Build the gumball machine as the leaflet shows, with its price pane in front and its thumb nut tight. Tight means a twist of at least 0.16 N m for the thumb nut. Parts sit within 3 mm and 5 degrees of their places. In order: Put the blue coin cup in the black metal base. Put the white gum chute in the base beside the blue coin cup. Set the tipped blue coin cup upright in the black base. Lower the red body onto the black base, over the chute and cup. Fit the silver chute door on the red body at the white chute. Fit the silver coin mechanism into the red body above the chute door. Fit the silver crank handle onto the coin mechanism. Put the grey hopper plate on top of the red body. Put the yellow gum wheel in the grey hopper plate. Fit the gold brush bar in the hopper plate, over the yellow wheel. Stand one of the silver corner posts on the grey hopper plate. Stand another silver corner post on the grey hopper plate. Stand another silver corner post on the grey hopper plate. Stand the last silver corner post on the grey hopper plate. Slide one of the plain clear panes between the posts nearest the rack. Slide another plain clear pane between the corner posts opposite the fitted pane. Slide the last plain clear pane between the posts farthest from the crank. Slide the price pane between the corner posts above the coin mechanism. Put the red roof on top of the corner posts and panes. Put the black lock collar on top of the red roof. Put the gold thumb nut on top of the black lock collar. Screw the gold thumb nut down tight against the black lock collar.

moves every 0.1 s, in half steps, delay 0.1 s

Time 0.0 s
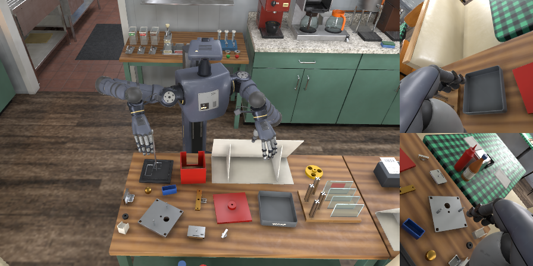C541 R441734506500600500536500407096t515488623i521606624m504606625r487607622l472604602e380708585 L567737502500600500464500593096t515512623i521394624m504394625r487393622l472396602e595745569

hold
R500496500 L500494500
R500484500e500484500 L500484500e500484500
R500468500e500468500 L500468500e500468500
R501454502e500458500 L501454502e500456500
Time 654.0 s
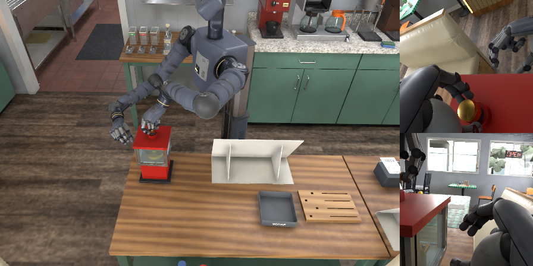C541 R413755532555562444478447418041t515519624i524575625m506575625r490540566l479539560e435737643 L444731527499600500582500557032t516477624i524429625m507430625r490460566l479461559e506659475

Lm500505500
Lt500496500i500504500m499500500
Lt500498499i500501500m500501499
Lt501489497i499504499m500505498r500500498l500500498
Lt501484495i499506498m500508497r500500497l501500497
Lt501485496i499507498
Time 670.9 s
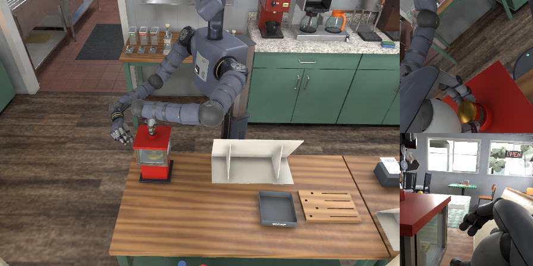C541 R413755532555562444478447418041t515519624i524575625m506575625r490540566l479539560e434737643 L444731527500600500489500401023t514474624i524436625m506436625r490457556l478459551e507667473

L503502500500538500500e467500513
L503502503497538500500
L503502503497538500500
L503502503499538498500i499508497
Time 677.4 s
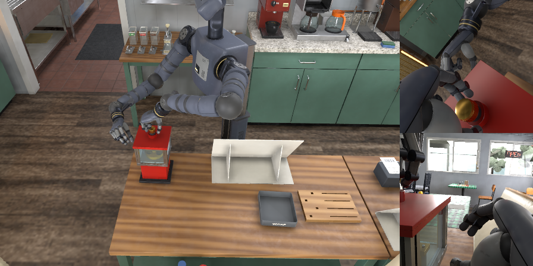C541 R413755532555562444478447418041t515519624i524575625m506575625r490540566l479539560e435737643 L445732526501600501597499476042t515482624i524425625m506425625r490460566l479461559e524657469

L498500501498434501500
L500500503500434500500
L500500503500434500500e438500516
L498502501500436500500
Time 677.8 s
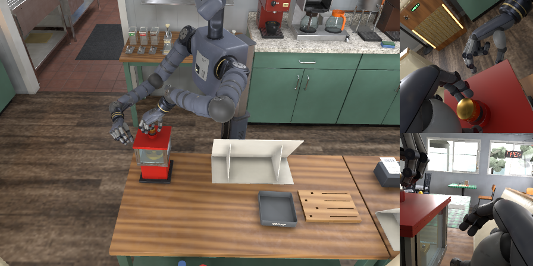C541 R413755532555562444478447418041t515519624i524575625m506575625r490540566l479539560e435736643 L445732527500600501596500526042t515482624i524425625m506425625r490460566l479461559e514659471

L498500501500450500500
L500500500499466498500
L499498498499482498500
hold
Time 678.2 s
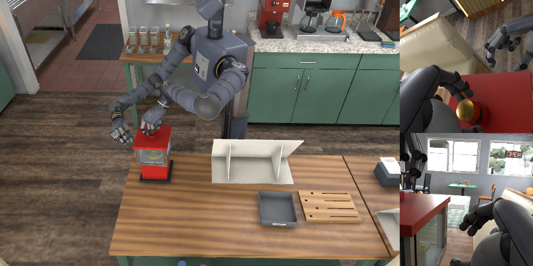C541 R413755532555562444478447418041t515519624i524575625m506575625r490540566l479539560e435736643 L444732527500600500582500557042t515482624i524425625m506425625r490460566l479461559e505660474

hold
Lt500498500i500503500m500503500
Lt500495500i500505500m500505500
Lm500505500
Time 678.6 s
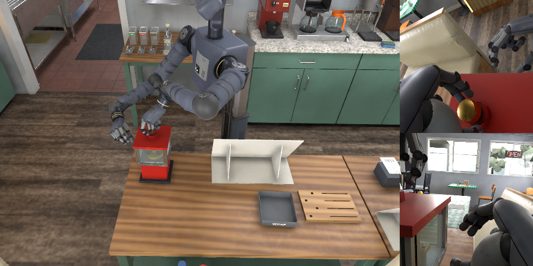C541 R413755532555562444478447418041t515519624i524575625m506575625r490540566l479539560e435736643 L444732527500600500582500557038t515480624i524427625m506427625r490460566l479461559e505660475

Lt500496500i500505500m500505500
Lt500496500i500505500m500505500
Lt500496500i500505500m500505500
Lt500496500i500505500m500505500
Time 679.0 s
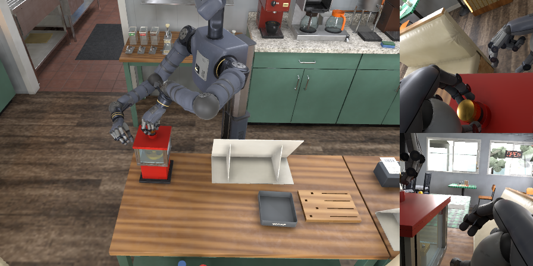C541 R413755532555562444478447418041t515519624i524575625m506575625r490540566l479539560e435736643 L444732527500600500582500557027t515475624i524433626m506433626r490460566l479461559e505660475

Lt500501500i499501500m500501500
Lt500496499i499503499m500502499
Lt501491498i499504499m500503498r500500497l500500498
Lt501489498i499505499m500504498
Li499506499m500505499r500500497l501500497
Lr500500497l501499497
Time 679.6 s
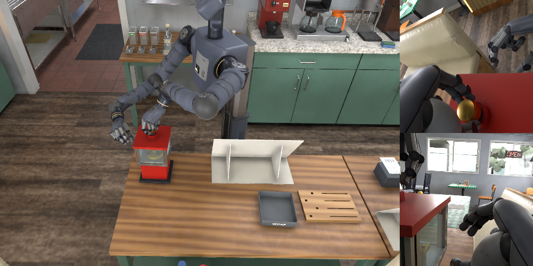C541 R413755532555562444478447418041t515519624i524575625m506575625r490540566l479539560e435736643 L444732527500600500582500557025t515474624i524433626m506434625r490460563l479461557e505660475

Li499507498m500505498r500500497
Lr500500497l500500498
Lt500493499i500505499m500504499r500500497l500500498
L501500502500506500500t500494499m500503499l500500498
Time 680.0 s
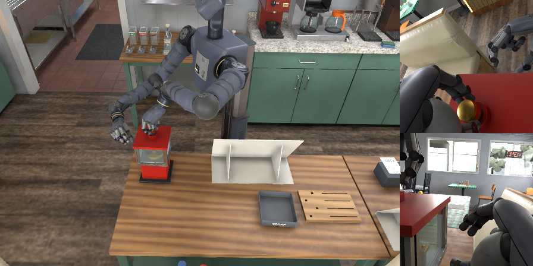C541 R413755532555562444478447418041t515519624i524575625m506575625r490540566l479539560e435736643 L444732527500600500582500557025t515474624i524434626m506434625r490460560l479460554e505660474

L503502500500514500500r500499498e516494495
L503502500500526500500l500499499
L503500500500534500500t501493499
L503500500500536500500t501492498m500504499r499499499l500499499
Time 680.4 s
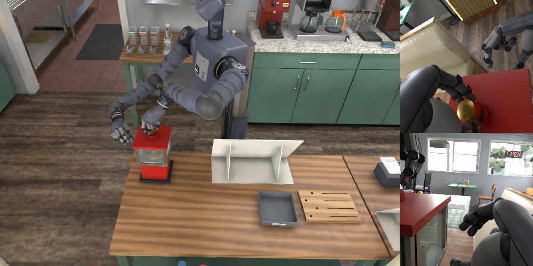C541 R413755532555562444478447418041t515519624i524575625m506575625r490540566l479539560e434737643 L444732527500600500591500542025t515474624i525434626m506434625r490459558l479459553e511659473

L503500500500538500500t501491498i499506499l500499499
L501500502500538500500i498507498m500505498r500499499e537496488
L500500500500538500500t499491498r500499499
L500498500500538500500r500499499l500500499
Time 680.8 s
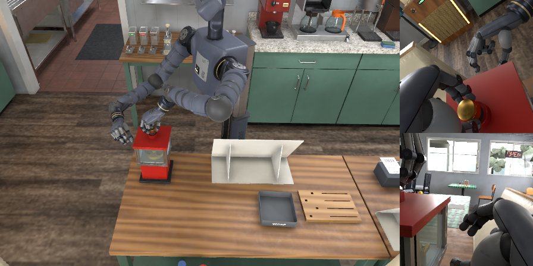C541 R413755532555562444478447418041t515519624i524575625m506575625r490540566l479539560e434737643 L444732526500600500599500514025t516473624i524433626m506434625r490458557l478458552e518659470

L501498502502538499500
L501498502503538500500e525490496
L501498502501538502500
L503498500500538500500
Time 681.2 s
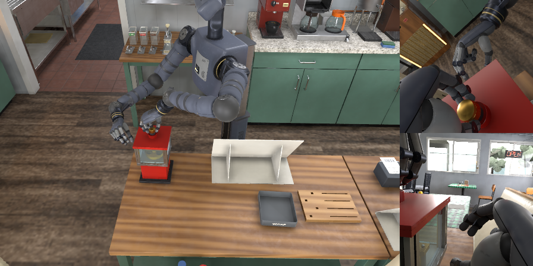C541 R413755532555562444478447418041t515519624i524575625m506575625r490540566l479539560e435736643 L444732526500600500599500485025t515473624i524434626m506434625r490457556l478458551e523657469

L503498500500538500500
L501500502500538500500
L501500502500536500500e506504498
L501500502500538500500
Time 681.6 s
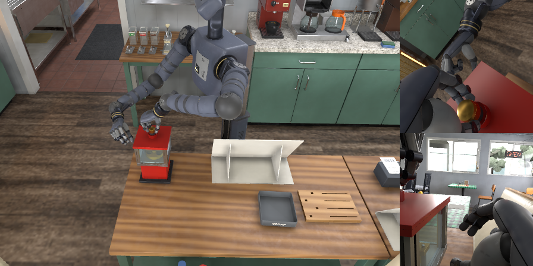C541 R413755532555562444478447418041t515519624i524575625m506575625r490540566l479539560e435736643 L444732526500600500591500458025t515473624i524434626m506434625r490457556l478458551e525657469

L501500502500538500500
L501500502500538500500
L503500503500538500500
L503500503500538500500
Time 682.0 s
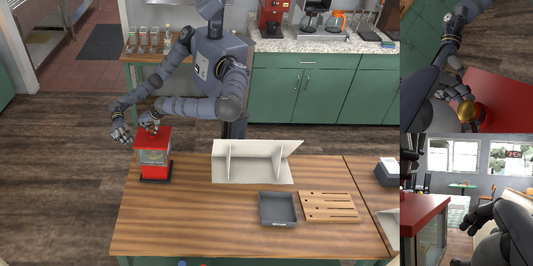C541 R413755532555562444478447418041t515519624i524575625m506575625r490540566l479539560e435737643 L444732527501600500575500434025t514474624i524434626m506434625r490457556l478458551e524658469

L503498503500538500500
L503498503500540500500
L503498503500540500500
L503498503500538500500
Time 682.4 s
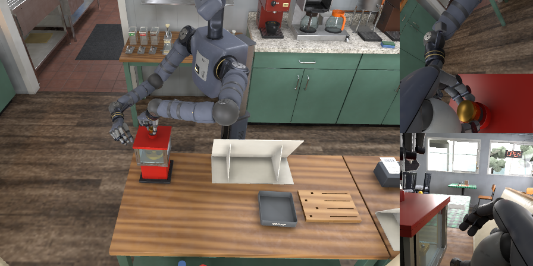C541 R413755532555562445478447418041t515519624i524575625m506575625r490540566l479539560e435737643 L444732527501600500552500415025t514474624i523434625m506434625r490457556l478458551e521663469

L503498503500538500500
L503498503500538500500e475506504
L503498503500538500500t502490497i500505498m500504499r500499499
L501498502500538500500
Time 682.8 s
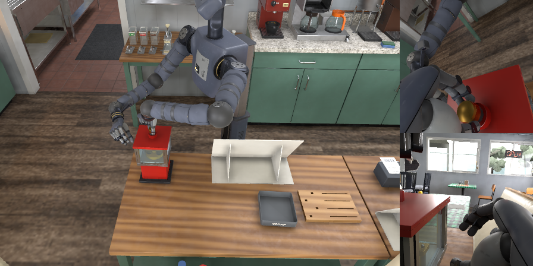C541 R413755532555562444478447418041t515519624i524575625m506575625r490540566l479539560e435736642 L444732527501600500526500403025t514475625i524435625m506435625r490457556l478458551e516665470

L501498502500538500500
L501498502498538501500t502489498i499503500
L501498502498538501500
L501498502499538498500e466498512
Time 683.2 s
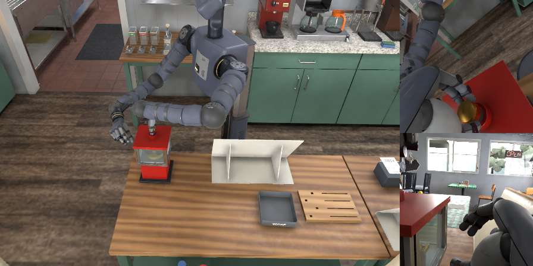C541 R413755532555562445478447418041t515519624i524575625m506575625r490540566l479539560e435736642 L444732527500600500497500400025t516475624i524435625m506435625r490457556l478458551e510668472

Re498504501 L501500502499538498500
L501500502498538501500e467500513
Re497506503 L503498500498538501500
L504500502499538498500t499488497m500502499e467498516
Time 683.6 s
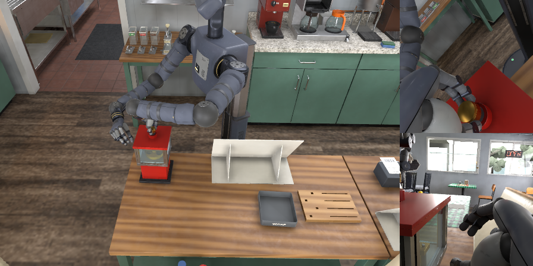C541 R413755532555562444478447418041t515519624i524575625m506575625r490540566l479539560e435736642 L444732527499600500468500405025t516475625i524435626m506435625r490457556l478458551e503668474

L503498503499538498500
L503498503497538500500
L503498503497538500500
L503498503499538498500t499489498i500503499
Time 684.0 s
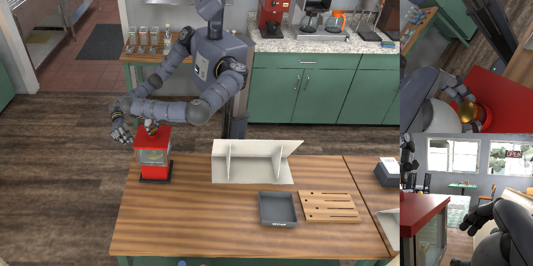C541 R413755532555562445478447418041t515519624i524575625m506575625r490540566l479539560e434737643 L444732527500600500442500418025t516475625i523436626m506435625r490457556l478458551e497668478

L503498503500538500500e473494517
L503498503498538501500
L503498503497538500500e472486520
L501498504497538500500
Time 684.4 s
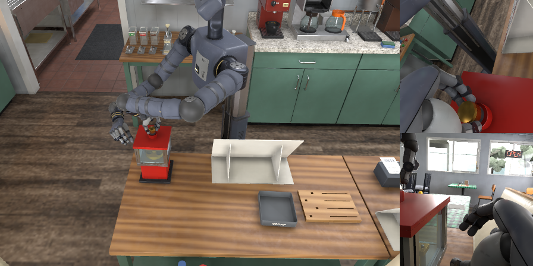C541 R413755532555562445478447418041t515519624i524575625m506575625r490540566l479539560e434737643 L444732527500600500421500438025t516476625i524436625m506436625r490457556l478458551e491667482

L500498503498538501500t498488497m500502500
L501500502500538500500e478492518
L503500503499538498500
L501500504497538500500
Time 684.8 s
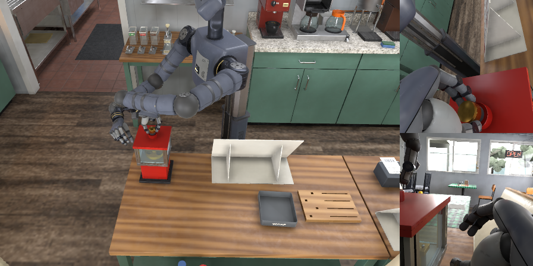C541 R413755532555562445478447418041t515519624i524575625m506575625r490540566l479539560e434737643 L444732527500600500407500463025t516475625i524436625m506435625r490457556l478458551e486666486

L501500504498538501500
L503500503498538501500
L503500503498538501500
L501500502498538501500e486490514
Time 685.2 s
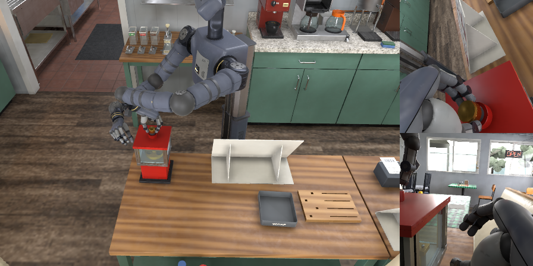C541 R413755532555562445478447418041t515519624i524575625m506575625r490540566l479539560e434737643 L444732527500600500400500491025t516475625i524435625m506435625r490457556l478458551e483666488

L501500502498538501500
L503500503497532500500
L503500503497524500500t496489497e490486510
L501500502500514500500
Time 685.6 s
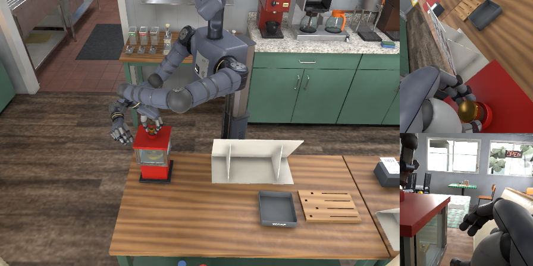C541 R413755532555562445478447418041t515519624i524575625m506575625r490540566l479539560e435736643 L444732527500600500401500515025t516475624i524435625m506435625r490457556l478458551e480663491

hold
L504500502498500501500
hold
Lt498491498
Lt499496500i500501500m500501500
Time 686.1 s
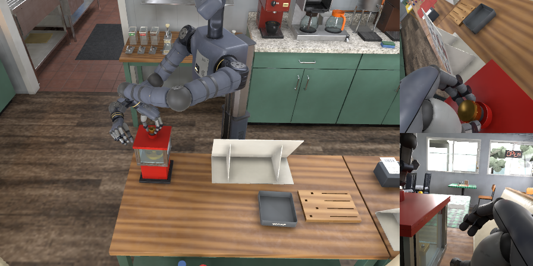C541 R413755532555562445478447418041t515519624i524575625m506575625r490540566l479539560e435736642 L444732527500600500402500517025t515474624i524435625m506435625r490457556l478458551e480663491

Lt500501500i500499500m500499500
Lt500502500i500498500m500498500
Lt500503500i500497500m500496500
Lt500503500i500496500m500495500
Lt500507500i500492500m500491500r500502504l500501503
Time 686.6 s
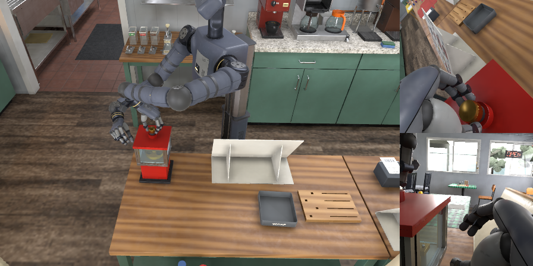C541 R413755532555562444478447418041t515519624i524575625m506575625r490540566l479539560e435736642 L445732527500600500402500517031t515478625i524432626m506432625r490457556l478458551e480663491

Lt500505500r500501503
Lt500502500i499495500r500502507l501502506
Lm501499500r500500504
Lr500500504l500500503
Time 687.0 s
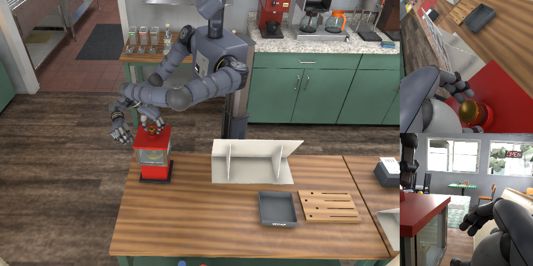C541 R413755532555562444478447418041t515519624i524575625m506575625r490540566l479539560e435736642 L445732527500600500401500517043t515483625i524425626m506424626r490459561l478460555e480663491

L500498500500492500500r500500502l500500502
L500500500500482500500r500500502l500500502
L500500500500464500500l501501502e509500492
L499500498500446500500r500501502
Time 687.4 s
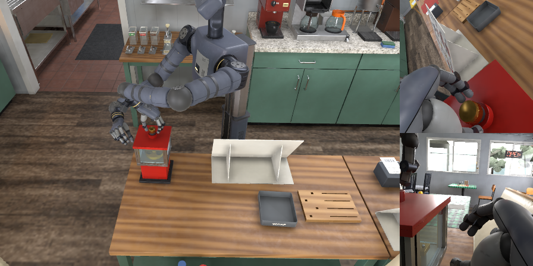C541 R413755532555562444478447418041t515519624i524575625m506575625r490540566l479539560e435736643 L445732527500600500400500507042t515482625i524425626m507425625r490459564l478461558e481663490

L500498500500436500500
L501498502500434500500e528504475
L503500500500436500500
L502500499501436502500
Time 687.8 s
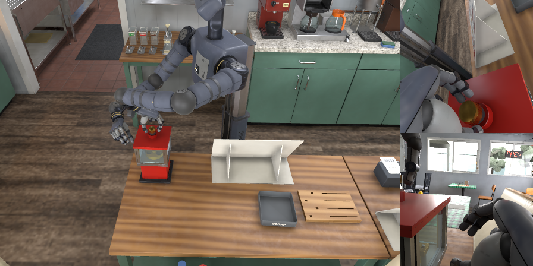C541 R413755532555562444478447418041t515519624i524575625m506575625r490540566l479539560e434736643 L444731527500600499408500460042t515482625i524425626m507425625r490460566l479461559e487665485

L500500500501436502500e540500470
L499498498500436500500
L500498500500436500500
L503500500501436502500e552498472
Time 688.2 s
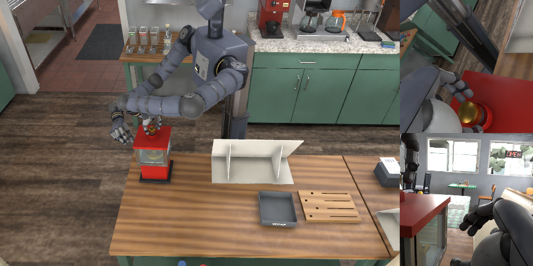C541 R413755532555562444478447418041t515519624i524575625m506575625r490540566l479539560e435736643 L444731527501600499439500421042t515482625i524425626m507425625r490460566l479461559e496665478

L503500500501436502500
L500498500500434500500
L500498500500434500500e554490477
L500500500501436502500
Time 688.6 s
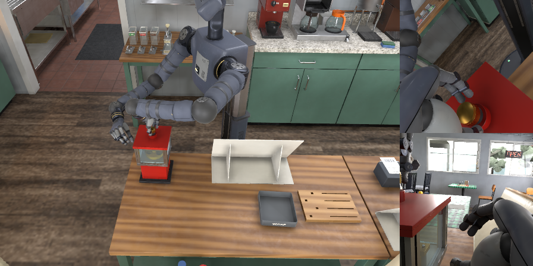C541 R413755532555562444478447418041t515519624i524575625m506575625r490540566l479539560e434737643 L444731527501600499485499401042t515482625i524425626m507425625r490460566l479461559e508664473

L500500500501436502500
L500500500500436500500e548484487
L500500500500436500500
L501500502500436500500e539470494
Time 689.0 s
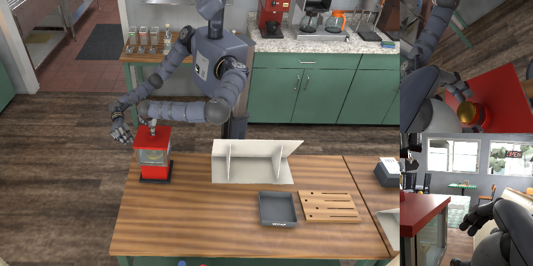C541 R413755532555562444478447418041t515519624i524575625m506575625r490540566l479539560e435736643 L444731527501600500533499406042t515482625i524425626m507425625r490460566l479461559e518660470

L503500500500436500500
L503500500500436500500e527474499
L501500502500440500500
L501500502500444500500e514494499
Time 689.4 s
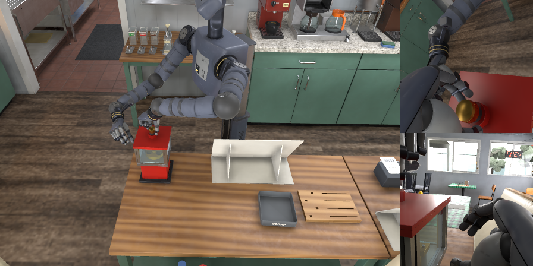C541 R413755532555562444478447418041t515519624i524575625m506575625r490540566l479539560e435736642 L445732527501600500574499432042t515482625i524425626m507425625r490460566l479461559e524654470

L501500502500444500500e515524493
L502500499500440500500
L499498498500436500500
L497498500500434500500
